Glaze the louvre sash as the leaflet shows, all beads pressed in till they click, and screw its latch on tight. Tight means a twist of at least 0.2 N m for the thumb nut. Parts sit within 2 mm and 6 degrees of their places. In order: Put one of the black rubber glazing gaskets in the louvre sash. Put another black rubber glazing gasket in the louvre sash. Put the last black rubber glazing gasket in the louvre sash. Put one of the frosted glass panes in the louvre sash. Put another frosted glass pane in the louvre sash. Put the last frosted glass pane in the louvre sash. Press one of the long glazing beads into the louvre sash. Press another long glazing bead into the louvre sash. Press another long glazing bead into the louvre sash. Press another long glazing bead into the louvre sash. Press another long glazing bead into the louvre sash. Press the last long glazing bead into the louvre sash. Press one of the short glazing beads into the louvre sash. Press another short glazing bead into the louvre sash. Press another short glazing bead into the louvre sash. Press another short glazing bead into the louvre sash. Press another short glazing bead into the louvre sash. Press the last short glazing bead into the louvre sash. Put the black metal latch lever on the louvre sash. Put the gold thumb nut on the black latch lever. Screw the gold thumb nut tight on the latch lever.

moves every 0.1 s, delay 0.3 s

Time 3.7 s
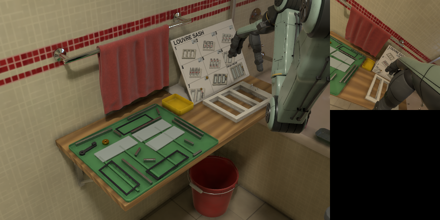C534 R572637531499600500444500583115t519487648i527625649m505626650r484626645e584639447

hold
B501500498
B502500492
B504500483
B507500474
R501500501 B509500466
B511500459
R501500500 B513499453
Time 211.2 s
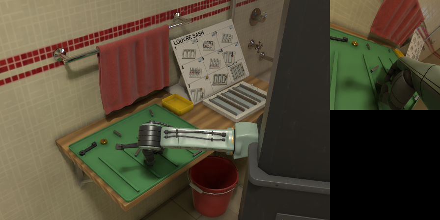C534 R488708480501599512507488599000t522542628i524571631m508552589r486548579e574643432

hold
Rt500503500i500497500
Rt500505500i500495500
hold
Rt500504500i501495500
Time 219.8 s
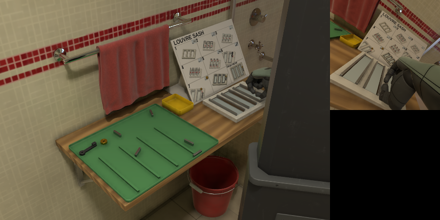C534 R598697571486599510443484581000t523544628i525569630m508553584r486549575e597638461

R455502471500494500500
R456502472500494500500
R457501472499494500500
R455500471499494500500
R454499470500495501500
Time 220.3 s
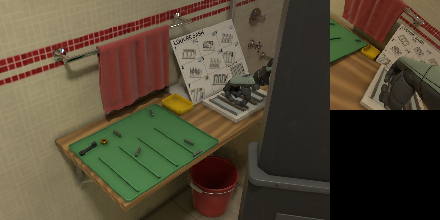C534 R570698553487599509434485574000t523542629i524570630m508552589r486548580e588643445

R454499471500495501500
R454501471500494500500
R454501471500494500500
R454499471500494501500
R455499471500495501500
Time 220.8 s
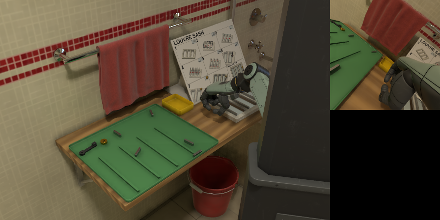C534 R545698538487599507427486567000t523542629i524570630m508552589r486548580e586644432

R455500471500495500500
R455500471501494500500
R454499472500494501500
R454499472500494501500
R454499472500494500500
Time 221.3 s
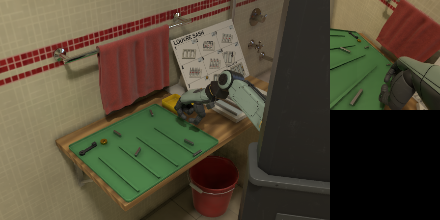C534 R520698522488599506420487559000t523542629i524570630m508552589r486548580e588644426

R455500471500495500500
R457501471500495501500
R457501472500494501500
R459502475500495500500
R471511483500497500500
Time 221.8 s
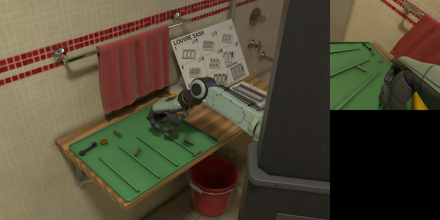C534 R495697506489599506414488550000t523542629i524570630m508552589r486548580e588644429

R485520492499498501500
R495519497
R500513499
R501506500
hold
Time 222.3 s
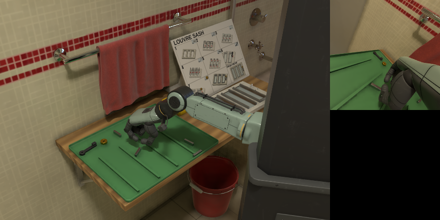C534 R477702495489599505411488544000t523542629i524570630m508552589r486548580e583644433

hold
R497506497
R495512495501500500500
R496513497
R497509499
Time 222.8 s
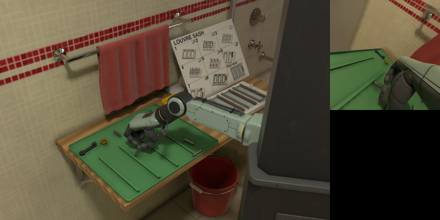C534 R477706494488599505411487544000t523542629i524570630m508552589r486548580e582644433

R499505500
hold
hold
hold
hold
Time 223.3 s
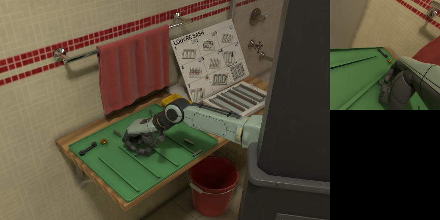C534 R475711493488599506411487543000t523542629i524570630m508552589r486548580e581644434

Rt499504500i500497500
Rt500505500i501495500
Rt500505500
Rt500499500i500500499
Rt500502498i500498498m500500499r500500499
Rt501504497i501496498m500500496r500500496
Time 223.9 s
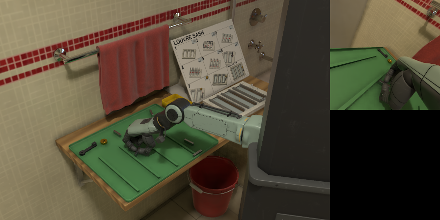C534 R476711493488599506411487543000t522545629i525568631m508552589r486548580e581644434

R500499500t501505497
R500496500m500500496r500500496
R500493500i500495498m500500496r500500497
R500491499m500500496r500500497
R500485500m500500496r500501497
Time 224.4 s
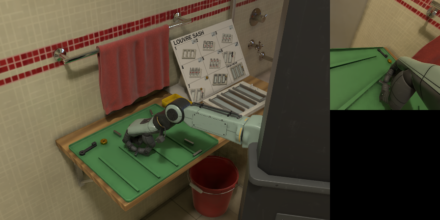C534 R476711493488599506411487543000t522545628i525567631m508552586r486548576e581644434

R501475500
R508472508500502499500t501505498m500500496r500501497
R522479521501504499500
R532489531502505499500m500501497r500501497
R535496534502505498500
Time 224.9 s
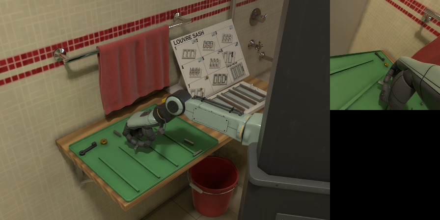C534 R476701493488599506411487544000t522545628i525567631m508552580r486549572e582644433

R537498535502505498500
R538499535502506498500m500501499r500501499
R539500536503506498500
R538500537503506498500
R538500537503506498500
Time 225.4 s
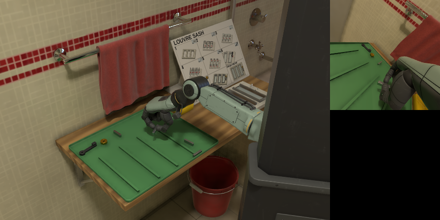C534 R492697509491599509415487550000t522545628i525567631m508553576r486550568e586644431

R538500538503506498500
R538500537502506497500
R537500537502506497500
R537500537503506498500
R537501536503506498500
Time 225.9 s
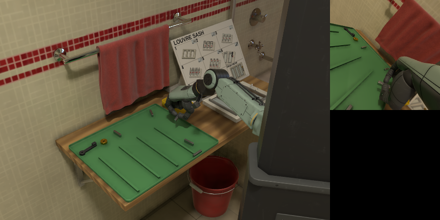C534 R515696531495599515421487560000t522545628i525567631m508554575r486551568e585644432

R536502536502506497500
R535502537502506497500
R535501537502506497500
R537500536502506497500
R537499536503506498500
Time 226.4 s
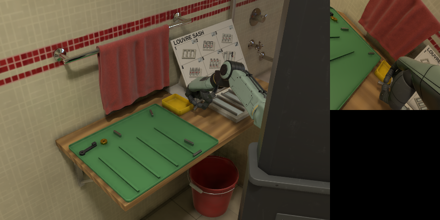C534 R536697551500598518427487568000t522545629i525567631m508554575r486551568e583643439

R536498536503507498500
R536498536502507497500
R536499537502506497500
R535500536502505497500
R533500533502505497500
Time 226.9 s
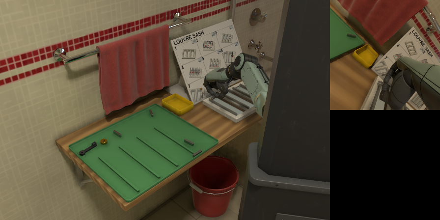C534 R556697571505598521435487575000t522545629i525567631m508554575r486551568e584641452

R527503527502505498500
R519510519
R510513510501502499500
R503512504
R500509500
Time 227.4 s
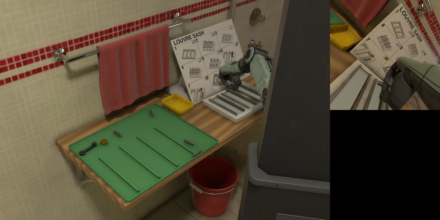C534 R574698588511597523442487580000t522545629i525567631m508554575r486551568e586637467

hold
hold
hold
R500498501497500501500
R501496501494499503500
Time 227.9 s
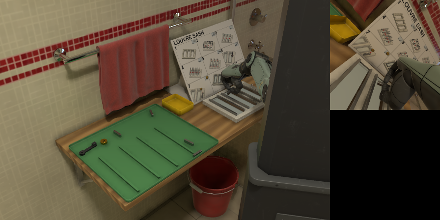C534 R576702590512596523443487581000t522545629i525567631m508554575r486551568e587636470

R501496501491499505500
R502500501489499506500
R502500502490499506500
R501500501492500504500
R500501500495500503500
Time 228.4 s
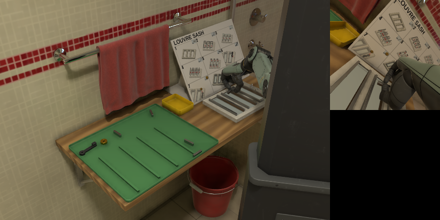C534 R576701590507599514442492581000t522545629i525567631m508554575r486551568e588634474

R500503499t500505498i501495496
R500502499499500501500
hold
hold
hold
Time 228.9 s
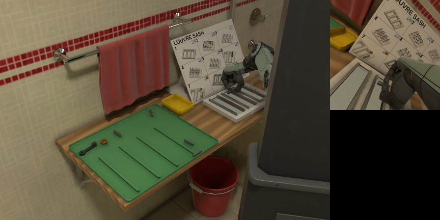C534 R576702589500600504442497582000t522545629i525567631m508554575r486551568e590630481

R492501510496502493500
R485502518492504487500
R488502515494503490500
R494504505
R498504498
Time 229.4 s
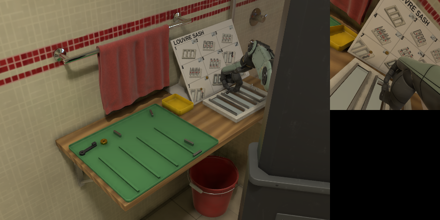C534 R574703592506600499444504583000t522545629i525567630m508554575r486551568e589629484

R499503496500500501500
R500504499496500505500
R500504502492500510500
R501504503491500510500
R502503502493500509500
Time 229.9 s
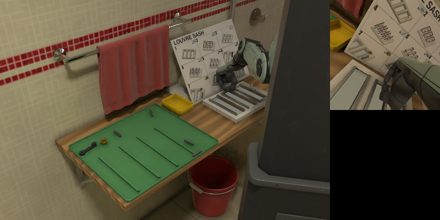C534 R572705593511599494446511583000t522545629i525567630m508554575r486551568e585624491

R502501502494500508500
R502502501496500505500
R501504502
R500506502t502506497i501496499
R500506501
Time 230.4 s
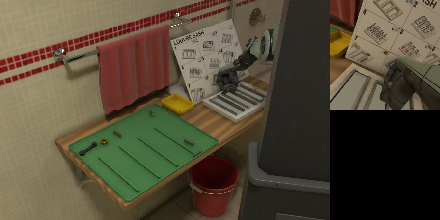C534 R572707594494598480444513582000t522545629i525567630m508554575r486551568e590612504

hold
hold
R500503500
R500500499
R500499499
